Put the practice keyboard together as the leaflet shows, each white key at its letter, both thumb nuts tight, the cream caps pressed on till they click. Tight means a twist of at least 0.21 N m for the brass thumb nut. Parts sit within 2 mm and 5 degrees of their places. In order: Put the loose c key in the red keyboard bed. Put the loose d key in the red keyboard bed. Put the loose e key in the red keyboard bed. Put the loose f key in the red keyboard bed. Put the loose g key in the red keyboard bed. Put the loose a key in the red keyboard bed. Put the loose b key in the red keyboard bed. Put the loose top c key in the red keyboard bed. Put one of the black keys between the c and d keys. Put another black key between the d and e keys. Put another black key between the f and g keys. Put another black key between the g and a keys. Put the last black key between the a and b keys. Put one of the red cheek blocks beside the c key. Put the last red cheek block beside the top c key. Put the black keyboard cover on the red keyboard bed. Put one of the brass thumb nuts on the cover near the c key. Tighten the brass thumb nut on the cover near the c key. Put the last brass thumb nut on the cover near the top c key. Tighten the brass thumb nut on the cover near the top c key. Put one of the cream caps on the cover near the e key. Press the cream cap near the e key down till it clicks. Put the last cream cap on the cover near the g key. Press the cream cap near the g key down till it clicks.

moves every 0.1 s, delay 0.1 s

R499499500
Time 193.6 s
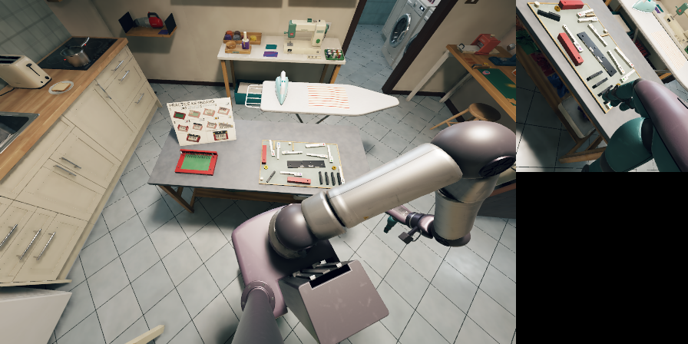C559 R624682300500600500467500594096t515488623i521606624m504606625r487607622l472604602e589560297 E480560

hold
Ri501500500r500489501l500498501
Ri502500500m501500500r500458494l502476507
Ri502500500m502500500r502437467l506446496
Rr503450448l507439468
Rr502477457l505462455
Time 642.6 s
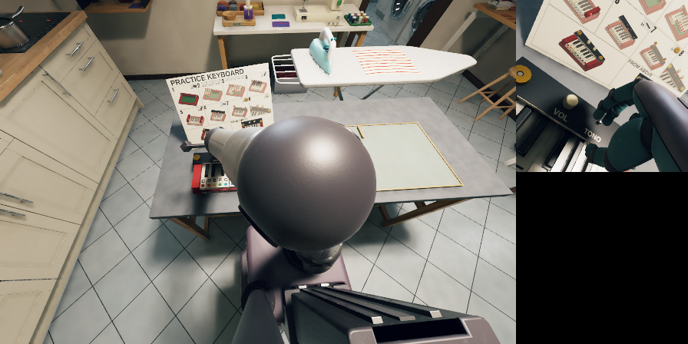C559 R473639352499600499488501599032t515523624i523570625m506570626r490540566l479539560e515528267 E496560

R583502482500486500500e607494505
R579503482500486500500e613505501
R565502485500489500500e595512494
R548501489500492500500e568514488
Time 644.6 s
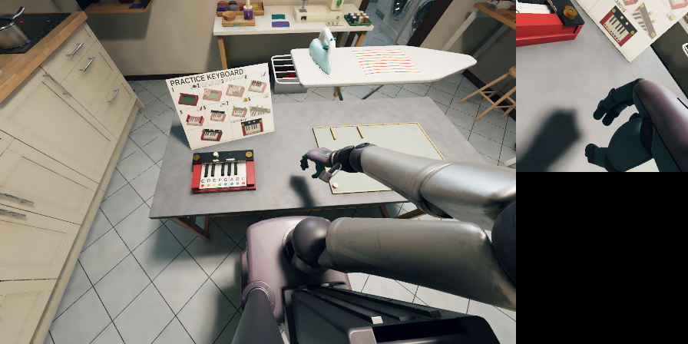C559 R554643334498600500443500582032t515523624i523570625m506570626r490540566l479539560e556530254 E496560

R557509488499490499500e511500529
R551508489500491499500e507499533
R545507490500493499500e504500536
R531505493500495499500e501499529
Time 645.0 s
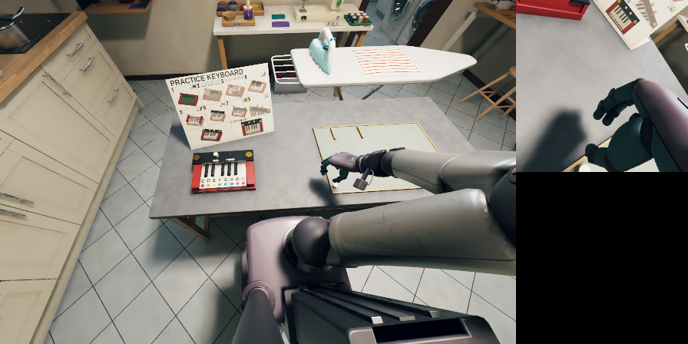C559 R570645331499600499435500576032t515523624i523570625m506570626r490540566l479539560e559530261 E496560

R518502496e499500518
hold
hold
hold
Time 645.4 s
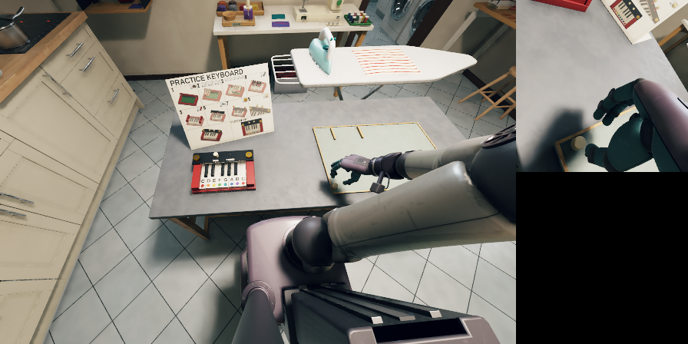C559 R578646329499600500432500573032t515523624i523570625m506570626r490540566l479539560e559530268 E496560

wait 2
R499500500
R498501500
hold
R498501500
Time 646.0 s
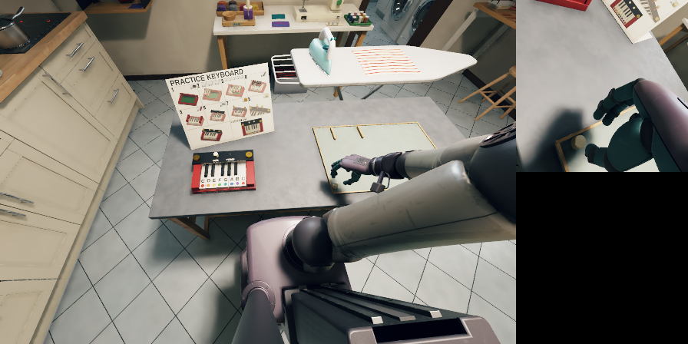C559 R578646329500600499432500573032t515523624i523570625m506570626r490540566l479539560e559530269 E496560

hold
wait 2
R500501499
hold
R500501499
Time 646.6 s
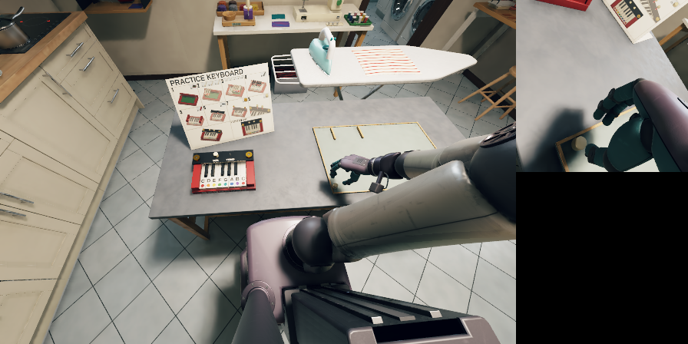C559 R577647329500600499432500573032t515523624i523570625m506570626r490540566l479539560e559530269 E496560

hold
hold
R500500499500509500500t500511500i501490500m500494500
R501499499500518500500e489496491
R501499499500526499500t500505500i500494500m500494500e483495486
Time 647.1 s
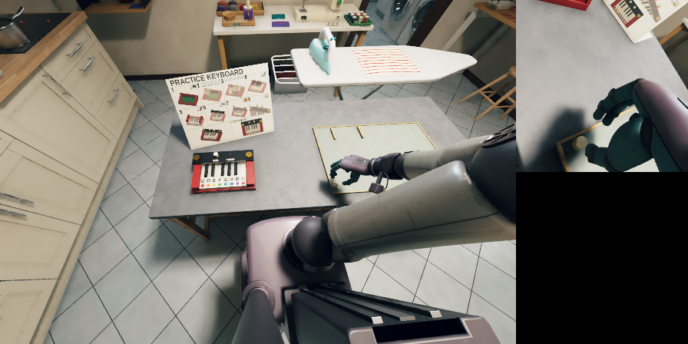C559 R577647329499600499433500574028t515525625i524568626m506569626r490540566l479539560e559530268 E496560

R502498499500529499500t500503500i500497500m500494500e480495485
R502498499500531499500t500504499i499497499m500497499e477495487
R502498499500532500500t500502500i500499500m500497500
R502498499500532500500
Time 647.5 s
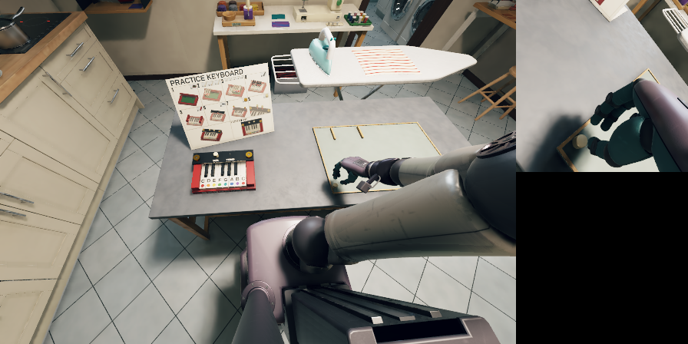C559 R578647329500600499463501593011t515534624i524559625m506561625r490540566l479539560e551528263 E496560

R502499499500532500500
R502499499500532499500
R502499499500531499500
R502499499500530499500
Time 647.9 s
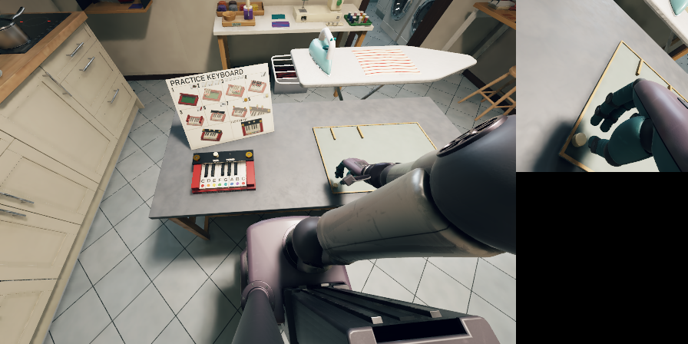C559 R579646328500600499499501600011t515534625i524560626m506560626r490540566l479539560e539526266 E496560

R502499499500527500500
R501499499500520500500
hold
hold
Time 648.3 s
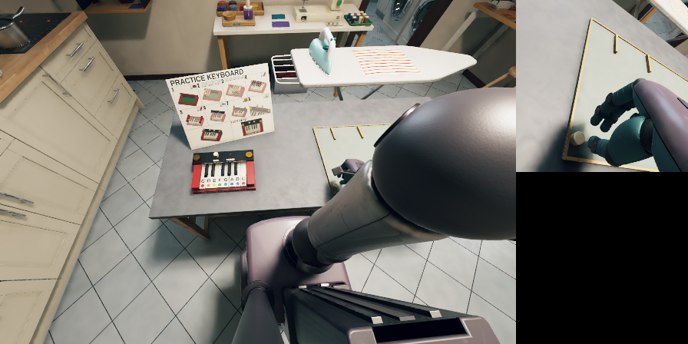C559 R579646328500600499526501597011t515534625i524560626m506560626r490540566l479539560e532526268 E496560

hold
hold
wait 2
R501500500
R501499500
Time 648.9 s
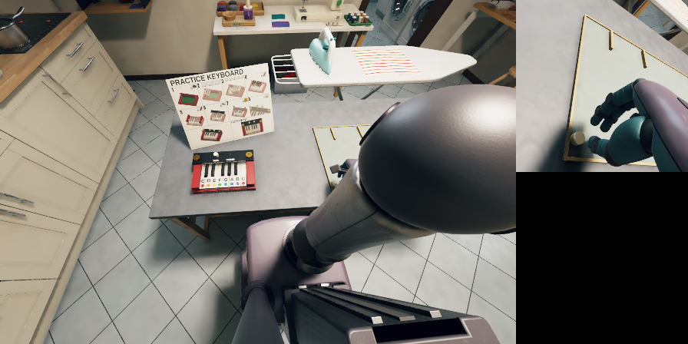C559 R579646328500600499529501596011t515534625i524560626m506560626r490540566l479539560e530526269 E496560

hold
hold
hold
R500510500501500500500t500494500i500505500m500506500
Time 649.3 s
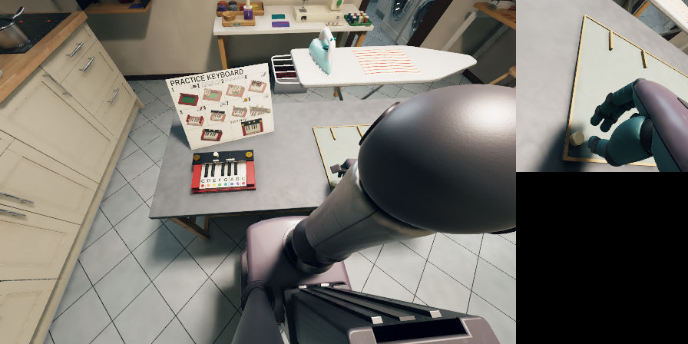C559 R579646328500600499529501596011t515534625i524560626m506560626r490540566l479539560e530526269 E496560

R500520500t500490500i500510500m500510500
R500527500501500500500
R500527500
R499526499i500502500
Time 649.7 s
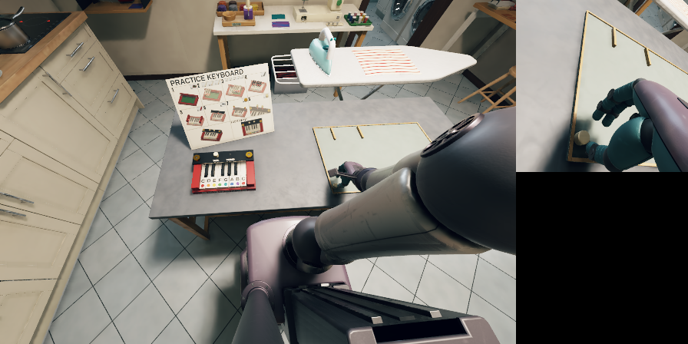C559 R579653329500600501529499596030t515524625i524570626m506570626r490540566l479539560e547527263 E496560

R498524498t500508500i500494500m500494500
R499518498t500507500i500494500
R500510499t500506500i500494500m500494500
Ri500496500
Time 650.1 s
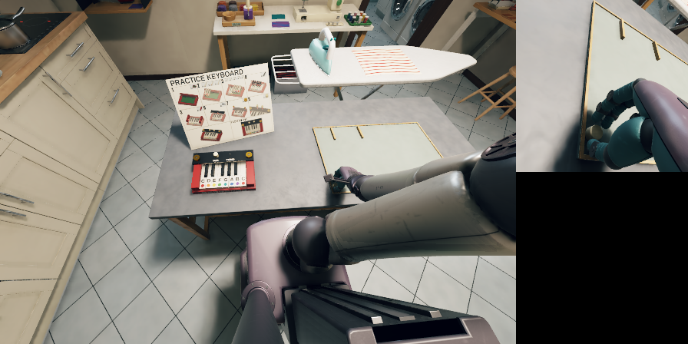C559 R579659328500600500529500596019t515530625i524565626m506564626r490540566l479539560e556529265 E496560

Rt501507498i499496499m500496498r500500499l500501499
Rt500503500i500497500m500497500r500501500l500501500
Rt500506498i499496499m500496499r500500499l500500499
Rt501512497i499493498m500494498r500500497l500500497
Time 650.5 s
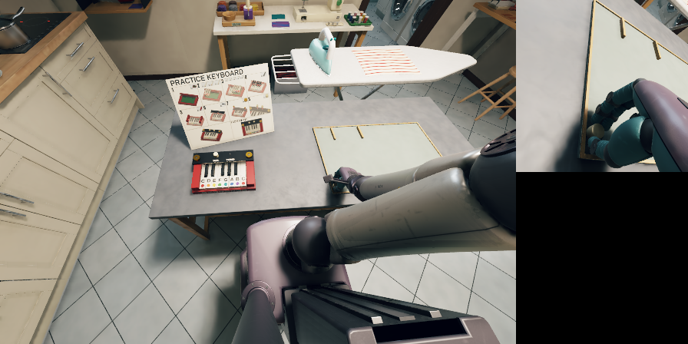C559 R579660328500600500529500596014t515532624i524562626m506561626r490540565l479539559e557529266 E496560

R500498500t501514495i499493497m500493497
R500490500t501511496i499494498m500495497r500500497l501501497e488497492
R500481501t501511497m500495498r500500497l501501498e473494488
R501473501t501509497l501501498e455491492
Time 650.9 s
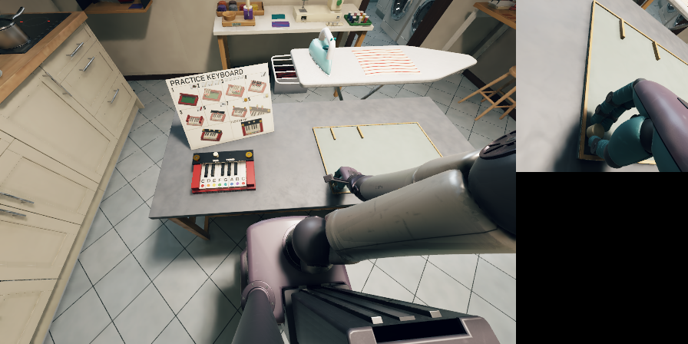C559 R579658328500600501529499596012t515534624i524561625m506561625r490540562l479540556e556529265 E496560

R501468500t501511497i499493498m500494498r500500497l500500498e434491507
R500472498i499494498l500500498
R498482497r500501497l500500498
R499492498499500501500l500501498
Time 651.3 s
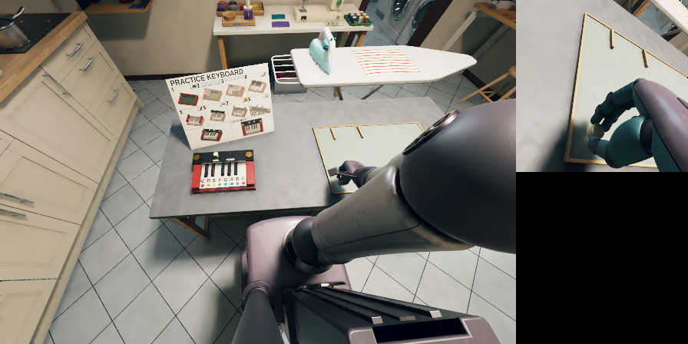C559 R579648328501600501529499596012t515533624i524561625m506560625r490540558l479540553e534526268 E496560

Rt501507498i499496499m500496498
Rr499501499
R500500500r499502499
R498500500t500507498m500497499
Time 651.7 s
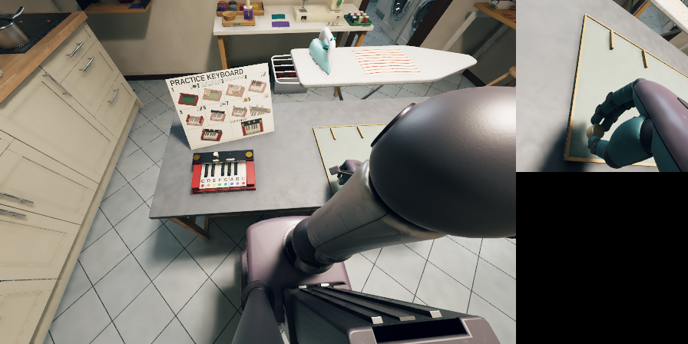C559 R579647328500600500529500596013t515533624i524561625m506560625r490541557l478541552e532526268 E496560

R487497503500499500500
R472493507500497500500
R453489513500496500500e416514523
R439486517500494500500e396526516
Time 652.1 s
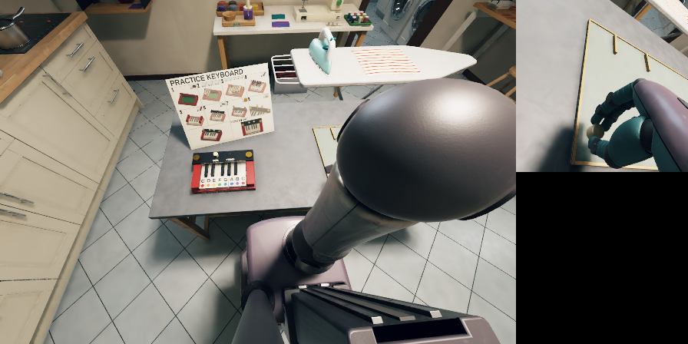C559 R574646330500600500527500596013t515533624i524561625m506561625r490543556l478541551e525526271 E496560

R429486520500494500500e390538498
R423486521500493501500t501509498i499495499m500495498e397547478
R419488522500493501500t501510497e413550461
R418490522500492501500
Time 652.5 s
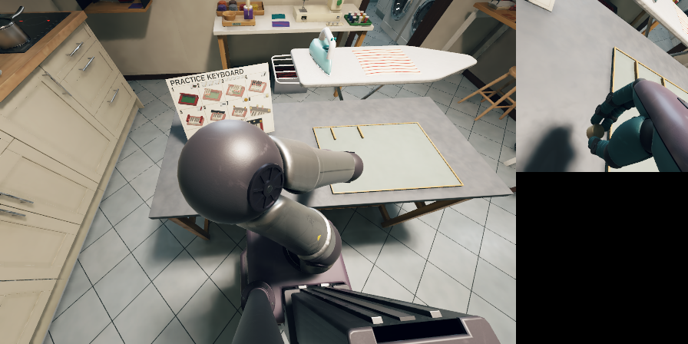C560 R551641337501600500520500598013t515533624i524561626m507561625r490543556l478541551e491537273 E496560

R418492522500492501500l500501499
R418494522500493501500t501508498
R417496523500493501500
R416498523500493501500t501507498m499496498
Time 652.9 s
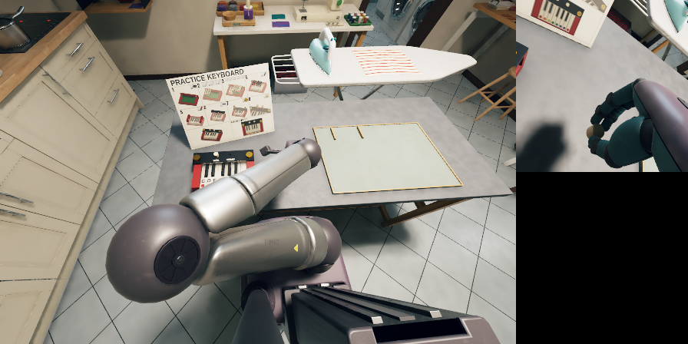C559 R521638346501600500511500599013t515533624i524561626m507560625r490543556l478542551e468556255 E496560

R416499523500492501500i500496498e482532474
R417500523500492501500e483530481
R417500523500492501500m500497499l500499501e483529488
R417500523500492501500t500510498i499495499m500496499e485526494
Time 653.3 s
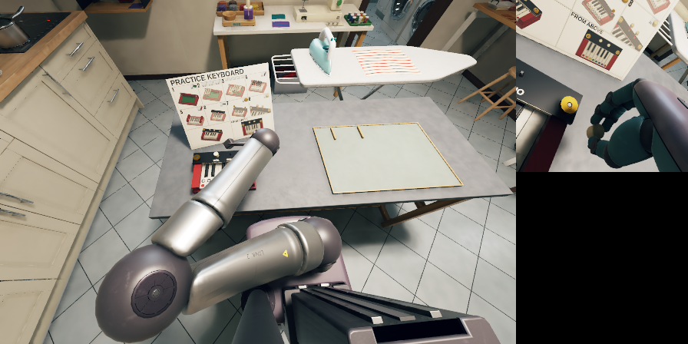C559 R493638354501600499502501600013t515533624i524561625m506560625r490543556l478542551e462567248 E496560

R425501521501493501500t501512497m500495498e487522499
R437502517500494501500t501511497l501500500e489518502
R458502512t501509497
R478501507t500506498i499496499m500496499
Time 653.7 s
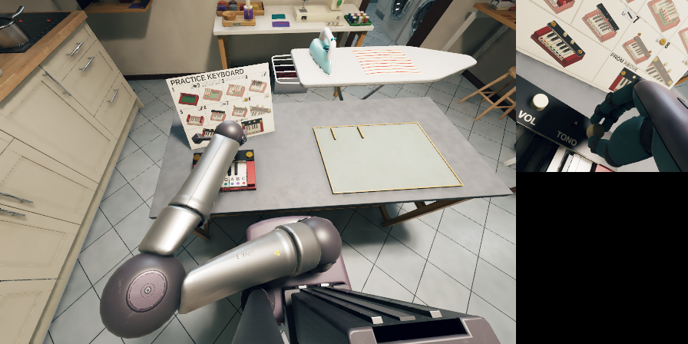C559 R473639360501600499496501600012t515534624i524561626m506560625r490543556l478541551e459572247 E496560

Rt500504499i499497499m500497499
Rt500503499m500498499r500499502l501500501
Rl501499502
Ri499498499r500499503l501499503
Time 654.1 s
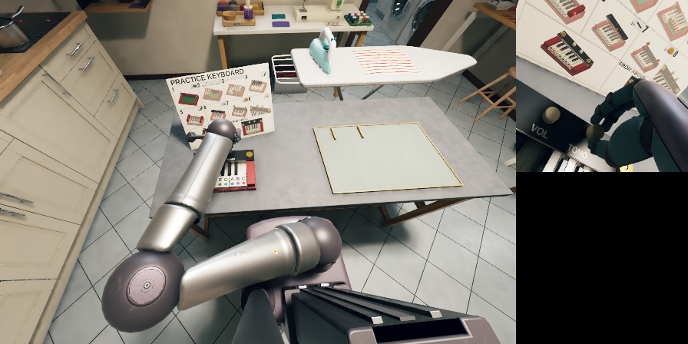C559 R469639361500600499495501600013t515532624i524561625m506560625r490542557l478541552e458574248 E496560

Rt500506498
Rt501507498i499497499l500500501
R502499499t501508498m500497499r500500499l500500499
R502498499t501509498i499495499m500496499r500501498l500501498
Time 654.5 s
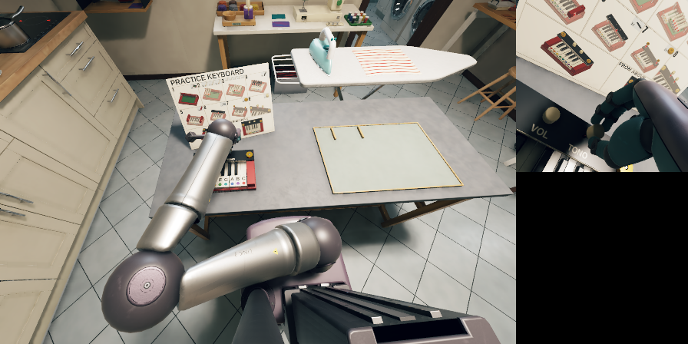C559 R469639361500600499495501600013t515533624i524561625m506561625r490542560l479540554e458574248 E496560

Rr500501497
Rm500495498l500501498
Rt500507498m500496498r500501498
Rt500506499i500496499
